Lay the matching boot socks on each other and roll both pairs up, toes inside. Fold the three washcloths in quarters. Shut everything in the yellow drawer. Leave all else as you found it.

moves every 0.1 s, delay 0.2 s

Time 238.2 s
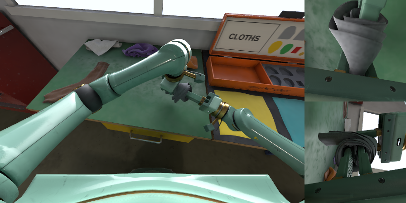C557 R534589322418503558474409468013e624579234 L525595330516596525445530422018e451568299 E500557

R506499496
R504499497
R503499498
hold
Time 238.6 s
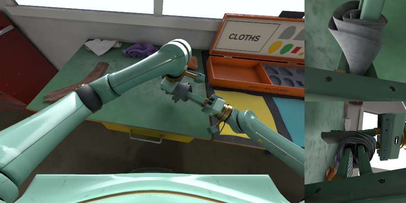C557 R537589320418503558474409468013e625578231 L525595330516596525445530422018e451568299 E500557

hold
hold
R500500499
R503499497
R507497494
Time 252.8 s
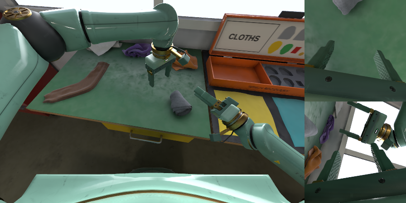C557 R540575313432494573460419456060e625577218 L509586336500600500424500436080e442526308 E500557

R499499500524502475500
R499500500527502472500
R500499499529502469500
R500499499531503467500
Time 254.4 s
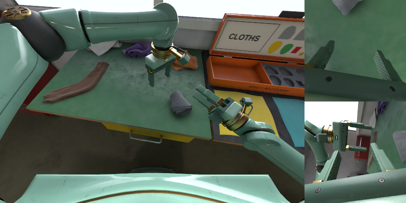C557 R540574313430493571529588537060e625576218 L509586336500600500424500436080e442526308 E500557

R500500499554505443500
R500500500554505444500
R500501500555505443500
R499501499555505442500
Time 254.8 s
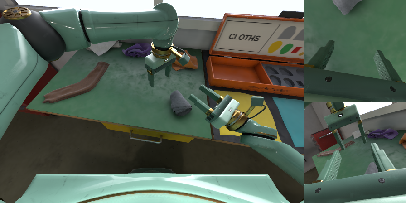C557 R540574313430494571571497570060e625576218 L509586336500600500424500436080e442526308 E500557

R499501499555505442500
R500500499555505442500
R500500500555505442500
R500500500554505443500
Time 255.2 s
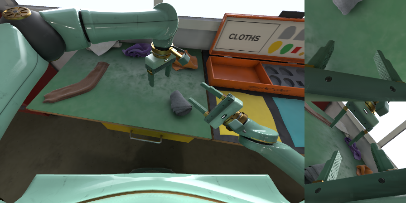C557 R540575313431495572530407522060e625577218 L509586336500600500424500436080e442526308 E500557

R500500500554505443500
R500501500553504444500
R500501499553504444500
R500500500552504446500
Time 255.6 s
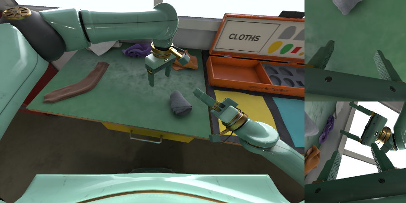C557 R540575313432495573451429449060e625576218 L509586336500600500424500436080e442526308 E500557

R500500500550504447500
R500500500548504449500e501499501
R500500500548504449500
R500500500546504451500
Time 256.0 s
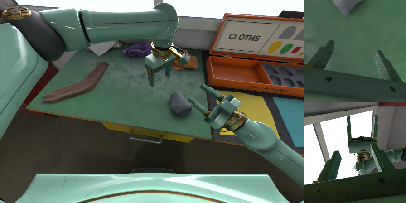C557 R540575313431494572430531436060e625577218 L509586336500600500424500436080e442526308 E500557

R500500500545503453500
R500500500542503455500
R500500500540503457500
R500499499538503459500
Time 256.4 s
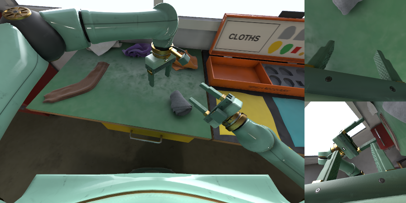C557 R540575313431494572477596486060e625577218 L509586336500600500424500436080e442526308 E500557

R500499499536503461500
R500500500534503464500
R500500500531502467500
R500500500528502470500
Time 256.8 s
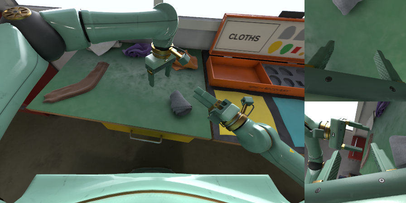C557 R540576313430495572535584540060e624577217 L509586336500600500424500436080e442526308 E500557

R500500500526502472500
R500500499524502475500
R500499499520502478500
R500499500517502481500
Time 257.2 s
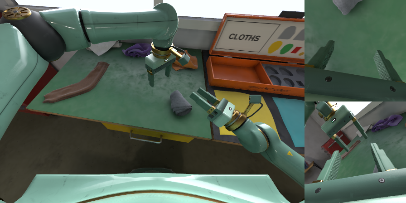C557 R540576313430495572566537566060e624577218 L509586336500600500424500436080e442526308 E500557

R500499500515501484500
R500500499512501488500
R500500499509501491500
R500500500506500494500
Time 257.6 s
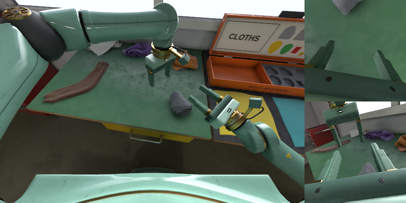C557 R540576313431496572572498569060e624577217 L509586336500600500424500436080e442526308 E500557

R500499500503500496500
hold
hold
hold
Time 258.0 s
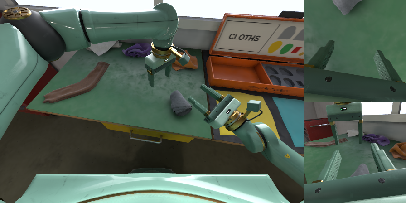C557 R540576313431496572572484568060e624577217 L509586336500600500424500436080e442526308 E500557

B501503500
B502509500
R498500500 B504517500
B506525500
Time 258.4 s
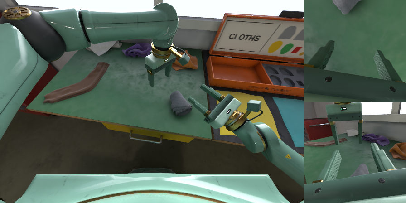C557 R540576313431496572572484568060e624577217 L509586336500600500424500436080e442526308 E500557

B508533500
B509541500
B511548500
B512554500
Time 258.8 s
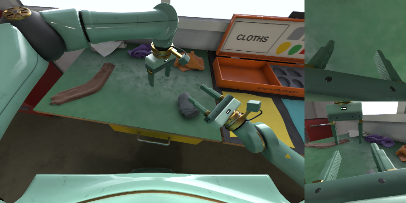C557 R540576313431496572572484568060e626577217 L509586336500600500424500436080e444526308 E500557

B514559501
B515564501
B515567500
B516569500
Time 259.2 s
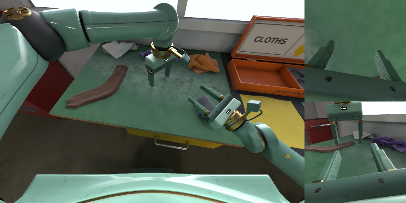C557 R540576313431496572572484568060e627577217 L509586336500600500424500436080e445526308 E500557

B516570500
B517572500
B517572500
B516569501
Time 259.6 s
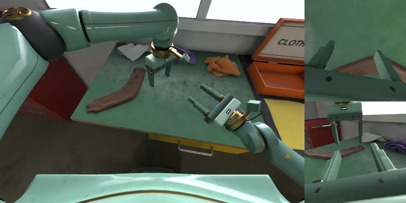C557 R540576313431496572572484568060e628577217 L509586336500600500424500436080e445526307 E500557

B515567501
B514563500
B514559500
B513553500
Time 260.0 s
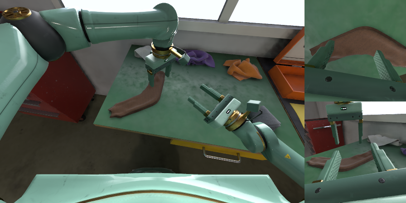C557 R540576313431496572572484568060e628577217 L509586336500600500424500436080e445526308 E500557

B511547500
B509540500
B507533500
B505524500
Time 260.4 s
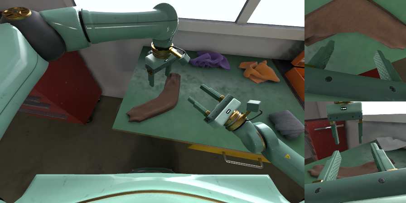C557 R540576313431496572572484568060e626577217 L509586336500600500424500436080e444526308 E500557

B504516500
B502508501
hold
hold
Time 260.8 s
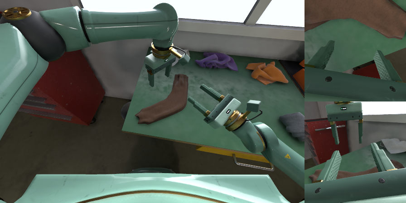C557 R540576313431496572572484568060e625577217 L509586336500600500424500436080e443526308 E500557

hold
hold
L497501495500496499496
L496502489500492498490
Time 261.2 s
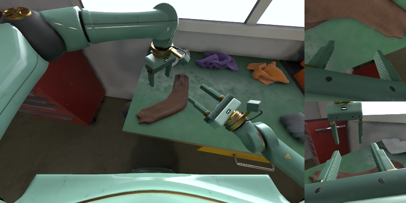C557 R540576313431496572572484568060e624577217 L509586336500600500424500436080e442526308 E500557

L493504484500487497500
L492505481500484496493
L491506479500483495500
L491507478500483495494
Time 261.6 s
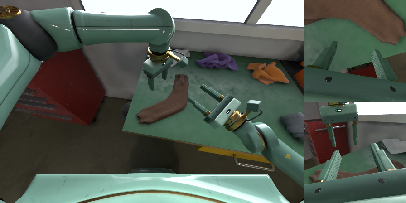C557 R540576313431496572572484568060e624577217 L507588331503600501433503426063e438525308 E500557

L492507478500483496500
L492506478499483496493
L491506479499482496500
L490506480500483495495
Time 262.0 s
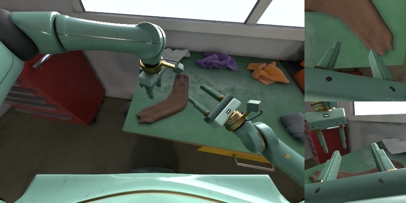C557 R540576313431496572572484568060e624577217 L503590322509599503454507411050e429525307 E500557

L490506482500483495500
L491507483499484494500
L493508487499485492500
L493509490499487489500
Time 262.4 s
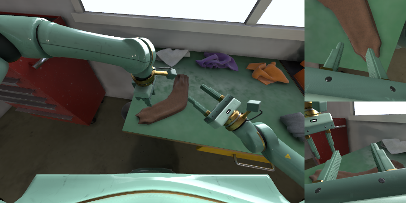C557 R540576313431496572572484568060e624577218 L499593314516599506479510403045e421524306 E500557

L493509492499488487500
L494508493499488486497
L494508494499488487507
L493509495499488487500
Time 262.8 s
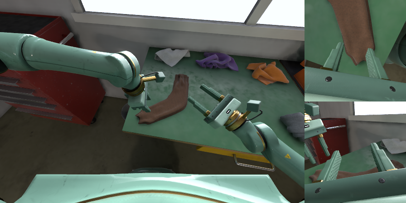C557 R540576313431496572572484568060e624577217 L497597310530595509500510400045e411530302 E500557

L493509496500488487500
L493509495500488487500
L493509495499488487500
L493510495499488487503
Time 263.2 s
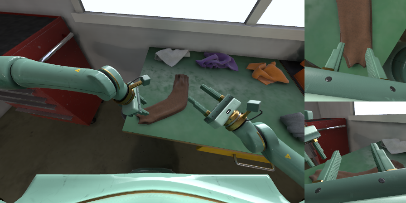C557 R540576313431496572572484568060e624577217 L494601308545588516519508402042e399539296 E500557

L494512496500489488500
L495515496500491490495
L497516497500495494500
L499514498
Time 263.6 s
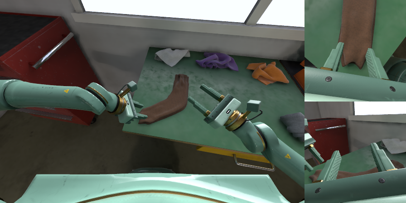C557 R540576313431496572572484568060e624577218 L492606306557579523536502407045e390549287 E500557

L500509499
L500503500
hold
hold
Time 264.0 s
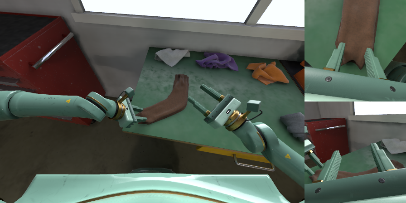C557 R540576313431496572572484568060e624577217 L491611306559577525539500408040e388555283 E500557

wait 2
L500501500
L500502500
L500504499
L499505499
L499505499
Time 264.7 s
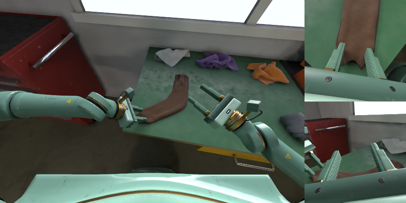C557 R540576313431496572572484568060e624577217 L491611306559577525539500408040e388555283 E500557

L500505500
L500504500
L500503500
hold
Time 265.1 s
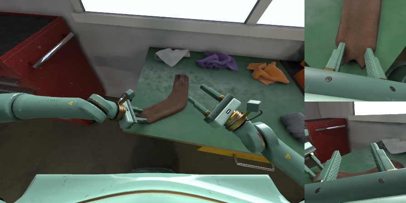C557 R540576313431496572572484568060e624577217 L491614306559577525539500408040e388557282 E500557

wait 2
L500501500
L500502500
L500502500500500501493
hold
L500502500
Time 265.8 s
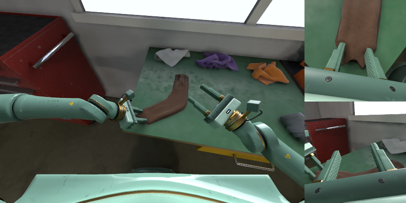C557 R540576313431496572572484568060e624577218 L491614306559577525539500408040e388557282 E500557

hold
L500502500500500500494
L500503500
hold
L500502500
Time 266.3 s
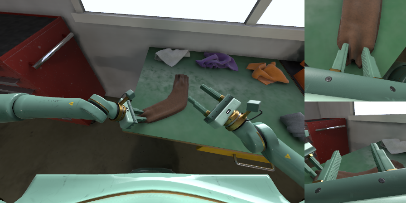C557 R540576313431496572572484568060e624577218 L491614306559577525539500408028e388557282 E500557

L500502500500500501495
hold
hold
hold
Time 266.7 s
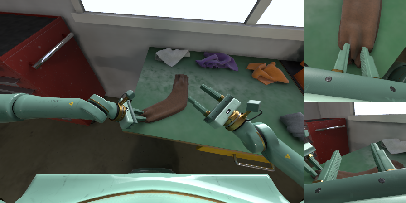C557 R540576313431496572572484568060e624577218 L491614306559577525538500408023e388557282 E500557

L500503500500500500493
hold
L499502500
hold
L500503500499500501494
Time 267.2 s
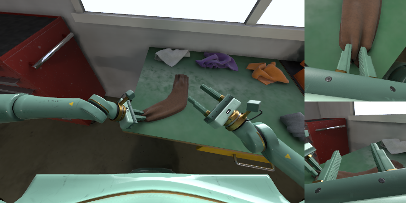C557 R540576313431496572572484568060e624577218 L491614306559576525538500408016e388557282 E500557

hold
L499502500
hold
L500503500500500500497
